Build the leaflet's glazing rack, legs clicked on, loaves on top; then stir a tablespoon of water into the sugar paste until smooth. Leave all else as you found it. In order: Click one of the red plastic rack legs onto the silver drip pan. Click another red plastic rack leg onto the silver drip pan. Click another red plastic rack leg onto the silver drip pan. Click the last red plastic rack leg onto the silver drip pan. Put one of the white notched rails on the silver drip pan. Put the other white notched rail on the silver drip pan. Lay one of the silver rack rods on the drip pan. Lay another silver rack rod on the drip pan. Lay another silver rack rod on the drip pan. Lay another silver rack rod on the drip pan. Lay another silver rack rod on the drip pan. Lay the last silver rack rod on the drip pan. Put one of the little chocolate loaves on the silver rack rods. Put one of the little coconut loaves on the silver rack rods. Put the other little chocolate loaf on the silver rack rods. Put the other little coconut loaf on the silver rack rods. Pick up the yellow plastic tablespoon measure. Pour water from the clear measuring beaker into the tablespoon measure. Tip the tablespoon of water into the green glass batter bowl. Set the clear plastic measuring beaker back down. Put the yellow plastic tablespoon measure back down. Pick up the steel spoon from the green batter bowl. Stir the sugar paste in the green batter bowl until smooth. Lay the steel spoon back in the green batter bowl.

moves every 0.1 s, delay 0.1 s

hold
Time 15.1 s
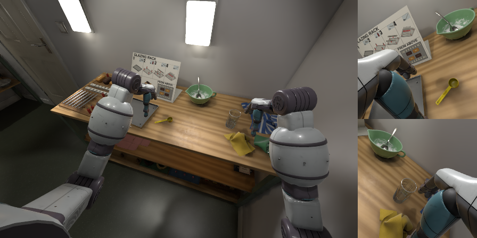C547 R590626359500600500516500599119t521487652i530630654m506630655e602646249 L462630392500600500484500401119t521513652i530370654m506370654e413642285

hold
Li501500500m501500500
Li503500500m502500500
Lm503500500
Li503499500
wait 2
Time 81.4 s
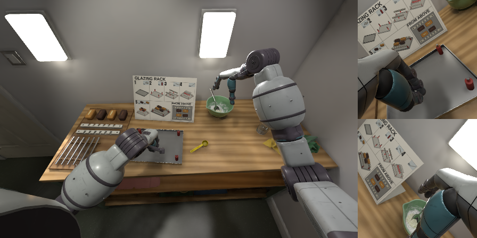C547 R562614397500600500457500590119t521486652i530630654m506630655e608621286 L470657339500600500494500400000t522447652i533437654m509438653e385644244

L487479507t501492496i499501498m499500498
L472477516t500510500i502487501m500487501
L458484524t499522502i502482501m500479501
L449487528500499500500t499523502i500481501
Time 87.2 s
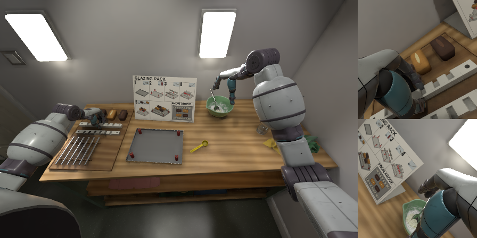C547 R562614397500600500457500590119t521486652i530630654m506630655e608621286 L373672394500600501497501400018t521462653i534424655m510423654e360620254

L500479499
L500487500
hold
L500500500
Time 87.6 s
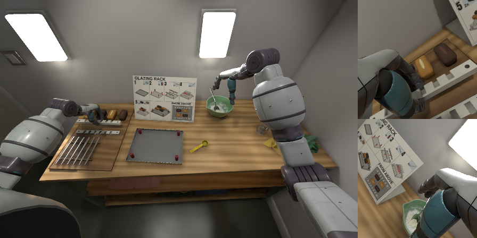C547 R562614397500600500457500590119t521486652i530630654m506630655e608621286 L373666394500600500497500400018t521462653i534424655m510423654e358618255

hold
L500499500
hold
L500492500
L500478501
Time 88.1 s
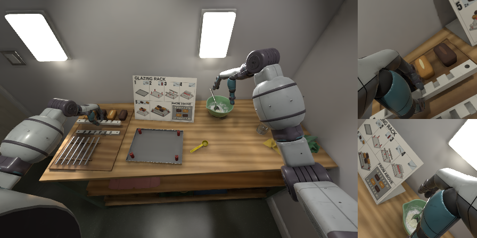C547 R562614397500600500457500590119t521486652i530630654m506630655e608622286 L373666394500600500497500400018t521462653i534424655m510423654e358617255

L506465498
L517460489
L531465481499500500500
L543475476
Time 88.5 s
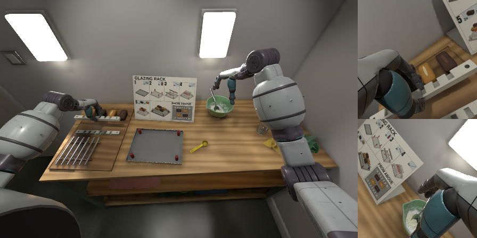C547 R562614397500600500457500590119t521486652i530630654m506630655e608621286 L376654392500600501497501400018t521462653i534424655m510423654e355614254

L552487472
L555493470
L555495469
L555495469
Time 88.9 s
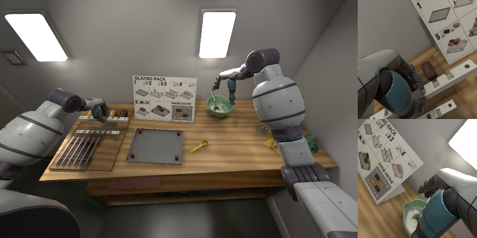C547 R562614397500600500457500590119t521486652i530630654m506630655e608622286 L396646381500600501497501400018t521462653i534424655m510423654e355615250

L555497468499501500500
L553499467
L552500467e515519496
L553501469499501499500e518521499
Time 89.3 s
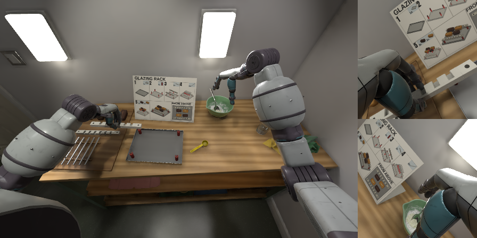C547 R562614397500600500457500590119t521486652i530630654m506630655e608621286 L418645368499600501496500400018t521462653i534424655m510423654e359621247

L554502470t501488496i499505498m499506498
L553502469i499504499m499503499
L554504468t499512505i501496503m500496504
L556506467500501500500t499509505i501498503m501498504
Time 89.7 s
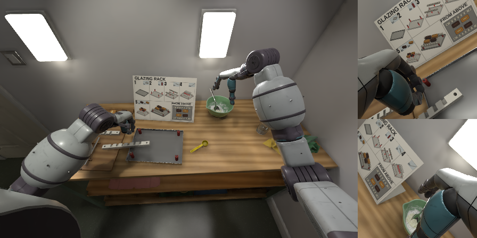C547 R562614397500600500457500590119t521486652i530630654m506630655e608621286 L440645355500600500496500400000t522445648i533432652m508433651e367630247

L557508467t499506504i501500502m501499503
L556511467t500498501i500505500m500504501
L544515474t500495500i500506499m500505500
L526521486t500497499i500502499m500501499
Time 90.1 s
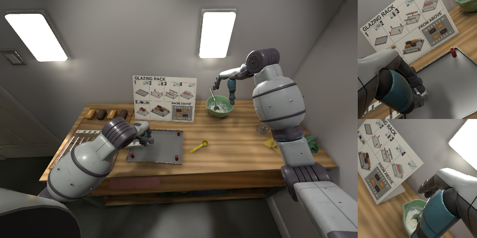C547 R562614397500600500457500590119t521486652i530630654m506630655e608621287 L466650340500600501495501400000t522452653i534433655m509432655e383643248

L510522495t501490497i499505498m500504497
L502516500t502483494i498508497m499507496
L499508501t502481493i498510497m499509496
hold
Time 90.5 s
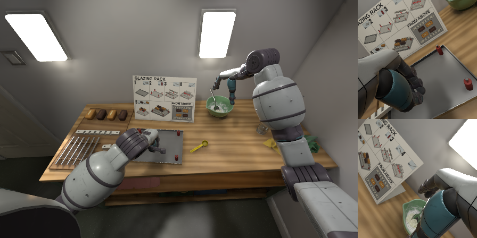C547 R562614397500600500457500590119t521486652i530630654m506630655e608621286 L471656338500600500495500400000t522447652i533435654m509435653e385644245

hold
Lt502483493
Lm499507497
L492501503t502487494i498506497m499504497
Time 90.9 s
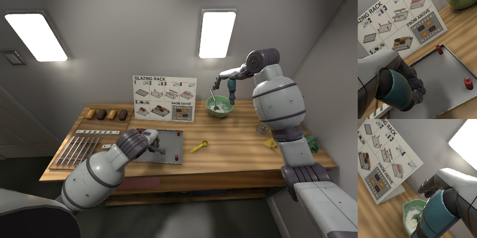C547 R562614397500600500457500590119t521486652i530630654m506630655e608621286 L470657338500600500495500400000t522446652i534436654m509437653e384644245

L480502506499499499500t501502499i501492501m500493500
L467502510499498498500t500519501i501479502m501482501e474483490
L458500513500497497500t500525502i501482501m500485501e469479487
L453499515500497497500t499521502i499485500m500484502
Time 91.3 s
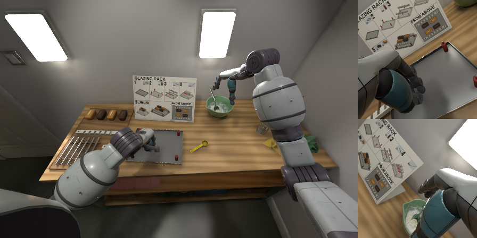C547 R562614397500600500457500590119t521486652i530630654m506630655e608621286 L461658341501600499497499400011t522455652i535423656m509425653e375638241

L452499514500497497500i499493499m500491501
L452498516500497497500
L453502517500497498500
L456508518500496498500
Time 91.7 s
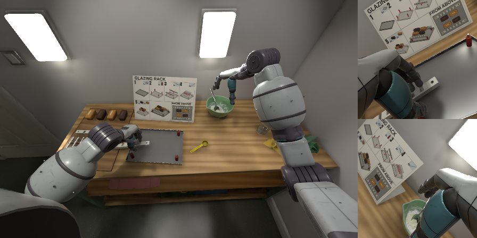C547 R562613396500600500457500590119t521486652i530630654m506630655e608621286 L444657346506600499500499400036t521471653i534414655m509414654e367631236

L462511519500496498500
L471511517
L479509514500498499500
L488507508
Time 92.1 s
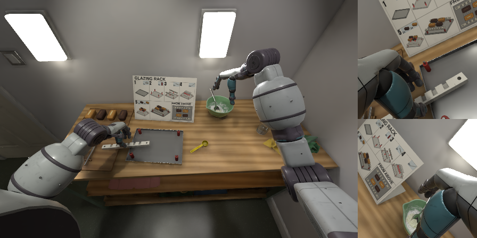C547 R562614396500600500457500590119t521486652i530630654m506630655e608622286 L427661354508600499505498400037t521471653i534413655m509413654e361626233

L495503504
hold
hold
hold
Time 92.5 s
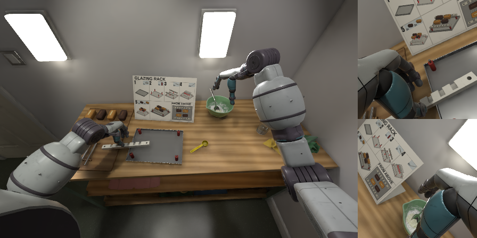C547 R562614396500600500457500590119t521486652i530630654m506630655e608621286 L425663356509600499506498400037t521471653i534413655m509413654e361626233

L500507499
L500514498500500501500
L500518497
L500517497501500501500
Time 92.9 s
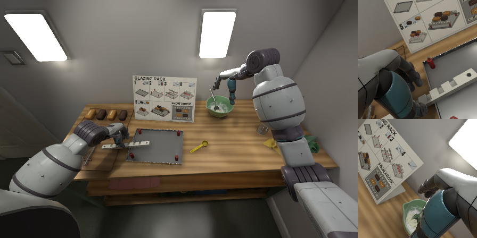C547 R562614396500600500457500590119t521486652i530630654m506630655e608621286 L424666355508600499506498400037t521471653i534413655m509413654e362626232

L500518498
L501517500
L501514501
L501510500
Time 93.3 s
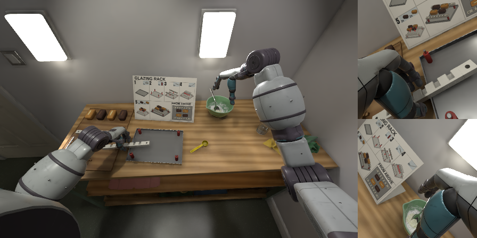C547 R562614396500600500457500590119t521486652i530630654m506630655e608622286 L425674355508600499506499400037t521471653i534413655m509413654e365629229

hold
hold
L500500500
hold
Lt500497500i500502500m500502500
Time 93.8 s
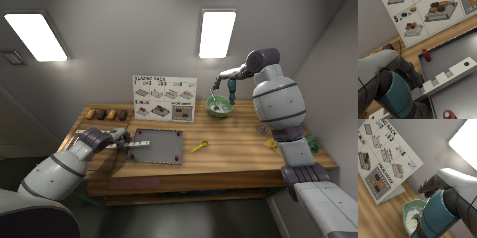C547 R562614396500600500457500590119t521486652i530630654m506630655e608621286 L425675355508600500506499400037t521471653i534413655m509413654e365630229

Lt500493500i500505500m500505500
Li500505500
Lt500495500i500505500m500505500
Lt500496500i500505500m500505500
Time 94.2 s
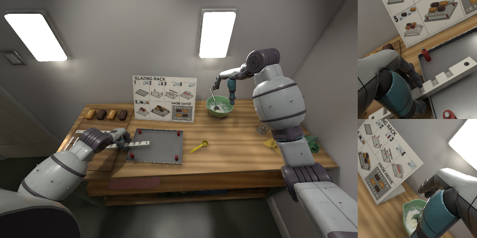C547 R562614396500600500457500590119t521486652i530630654m506630655e608621286 L425675355508600500506499400026t521464653i534418655m509419654e365630229

Lt500496500i500505500m500505500
Lt500496500i500506500m500501500
Lt500496499i500502499m500502499
Lt501487496i499506498m500506497
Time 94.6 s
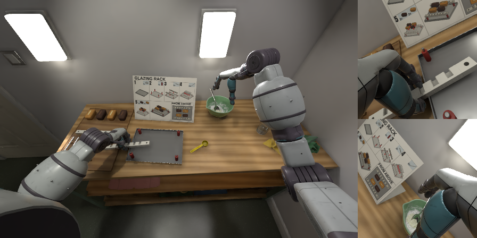C547 R562614396500600500457500590119t521486652i530630654m506630655e608621286 L425675355508600500506499400021t521463654i534422655m509421655e365630229

Lt502479493i498509497m499510496
Lt502477492i498511496m499511495
Li498512496m499512495
hold
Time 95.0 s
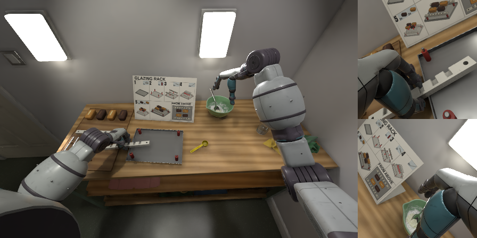C547 R562614396500600500457500590119t521486652i530630654m506630655e608621286 L425675355508600500506499400018t521461653i533422654m509422654e365630228

hold
L500499500m500511496
L500495500
L500489500
L500483500500501501500
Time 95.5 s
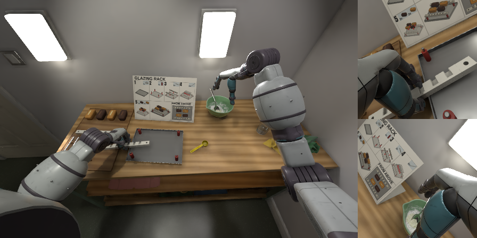C547 R562614396500600500457500590119t521486652i530630654m506630655e608621286 L425674355508600500506499400018t521461653i533422654m509422654e365629229

L500478500500503502500
L500476500500504503500
L500476500500505503500e486484510
L501477499500506504500
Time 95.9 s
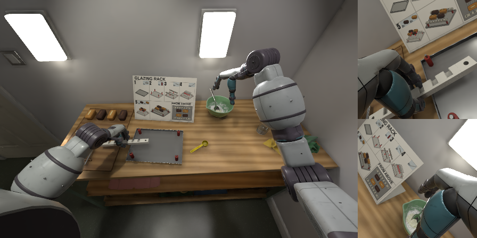C547 R562614396500600500457500590119t521486652i530630654m506630655e608621286 L425667355505600500503500400018t521461653i533422654m510422654e362626231

L501479500500506504500
L502488500500504502500
hold
L500499500
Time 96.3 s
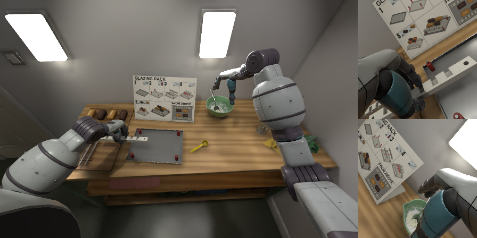C547 R562614397500600500457500590119t521486652i530630654m506630655e608622286 L425659355500600500495500400018t521461653i533422654m510422654e357621236

L499499500500500500500
hold
L500500500
L506499498
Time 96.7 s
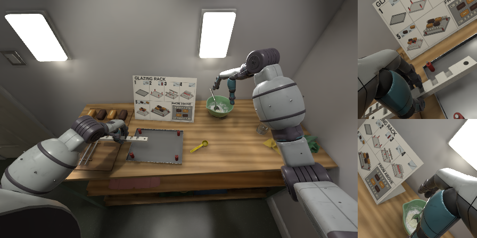C547 R562614397500600500457500590119t521486652i530630654m506630655e608621286 L425659355500600500495500400018t521461653i533422654m510422654e357620236

L516497495
L529496490
L542497485
L550498482
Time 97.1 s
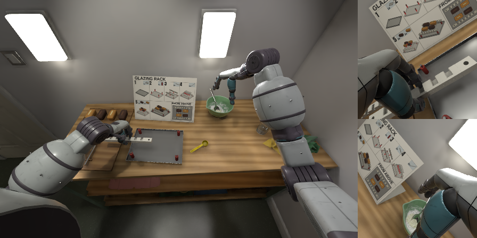C547 R562614397500600500457500590119t521486652i530630654m506630655e608621286 L433658352500600500495500400018t521461653i533422654m510422654e360623237

L553499482
L554499482
L555501483
L549502484
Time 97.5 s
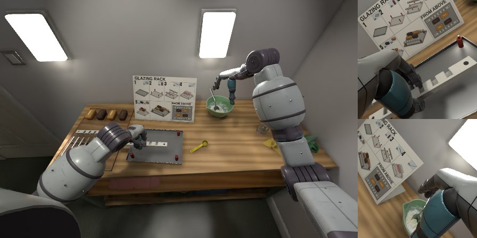C547 R562614397500600500457500590119t521486652i530630654m506630655e608621286 L455657345500600500495500400018t521461653i533422654m510422654e371635241

L538501487
L525500490
L513500494
L505499496
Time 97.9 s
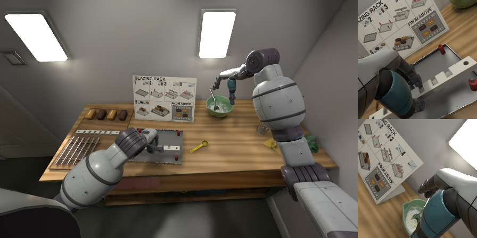C547 R562614397500600500457500590119t521486652i530630654m506630655e608621286 L469658340500600500495500400018t521461653i533422654m510422654e383643245

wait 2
L500500500
hold
L499502499
L497506497501501501500
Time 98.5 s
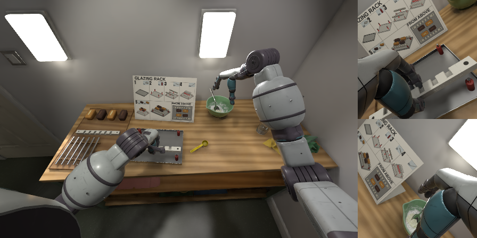C547 R562614397500600500457500590119t521486652i530630654m506630655e608621286 L470658339500600500495500400018t521461653i533422654m510422654e384644245

L496510495502501501500e492496491
L496511495502500501500e492496490
L497511496
L498509498
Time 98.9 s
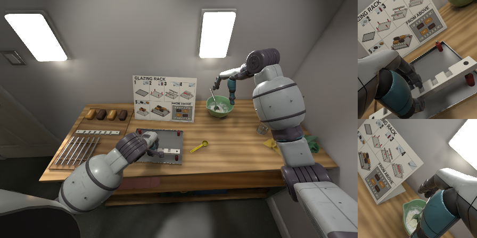C547 R562614396500600500457500590119t521486652i530630654m506630655e608621286 L469662337499600502494502400018t521461653i533422654m510422654e381642241

L499509499
L500507500
L500504501
L500502500
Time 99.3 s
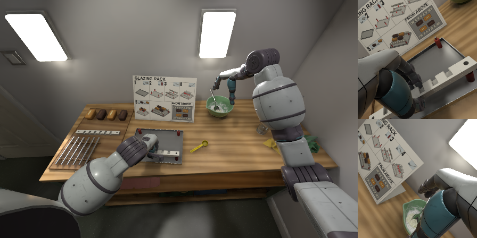C547 R562614397500600500457500590119t521486652i530630654m506630655e608622286 L468665337499600502494502400018t521461653i533422654m510422654e381643239

L500501498
L501500498
L501501499
L502501501
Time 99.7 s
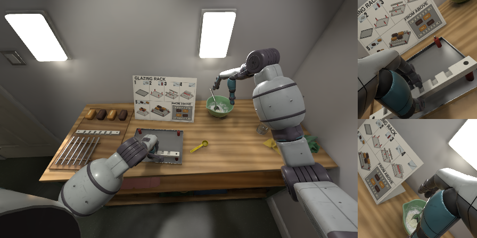C547 R562614397500600500457500590119t521486652i530630654m506630655e608621286 L469666337499600502494502400018t521461653i533422654m510422654e381643239

L501501501m498512495
L500501501
L500502500
L500504500
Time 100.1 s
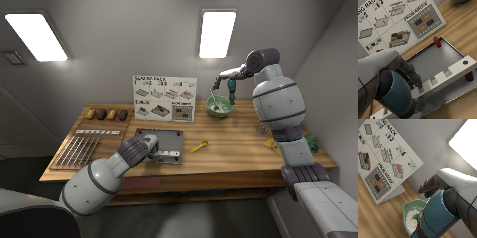C547 R562614397500600500457500590119t521486652i530630654m506630655e608621286 L469667337499600502494502400018t521461653i533422654m508422654e382643238

L500506499
L500507499
L500505499
hold
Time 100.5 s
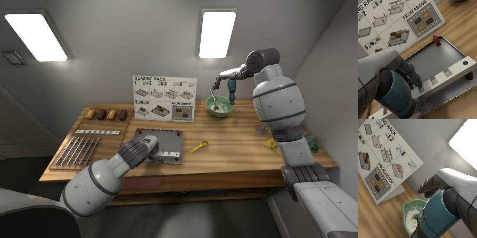C547 R562614397500600500457500590119t521486652i530630654m506630655e608621286 L469669337499600502494502400018t521461653i533422654m508422654e382643238

L500502499
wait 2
Lt501489497i500506498m500506498
L500501499t500501500i500501500m500501500
Li500499500m500499500
hold
L500501499t500501500i500499500m500499500
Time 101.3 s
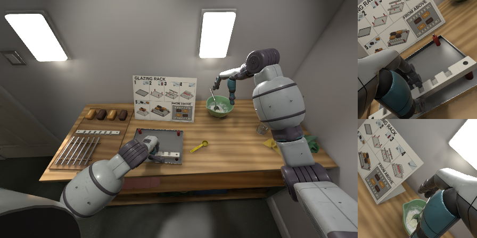C547 R562614397500600500457500590119t521486652i530630654m506630655e608622286 L469669337499600502494502400022t521462653i533420655m508420655e382643237

hold
Lt500505500i500496500m500496500
Lt500507500i500493499m500493499
hold
L500497500i500497500m501497500
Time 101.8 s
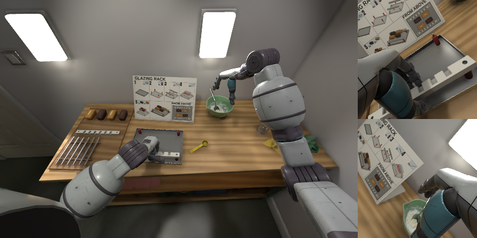C547 R562614397500600500457500590119t521486652i530630654m506630655e608621286 L469669337499600502494502400035t521468653i533414654m508414654e382643237

L500486501i500500501m501500501
L497472502
L488460506i500501500m500501500
L476457511
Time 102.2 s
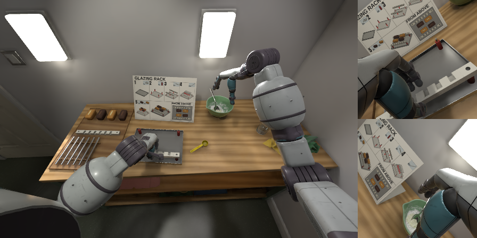C547 R562614397500600500457500590119t521486652i530630654m506630655e608621286 L467659338499600503494502400036t521469653i533414655m509413655e380642241

L461467517e472476513
L450482521499499500500e465471502
L445490523
L445490524
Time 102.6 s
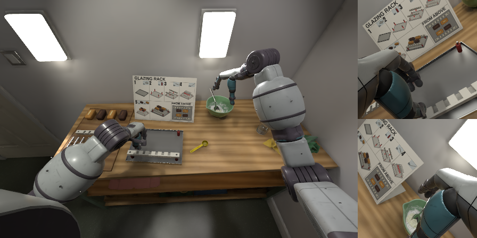C547 R562614396500600500457500590119t521486652i530630654m506630655e608622286 L448649346499600502495501400035t521470653i533414655m509414654e368631243

L444493525
L443496526500499500500
L442498526
L443500526500499500500
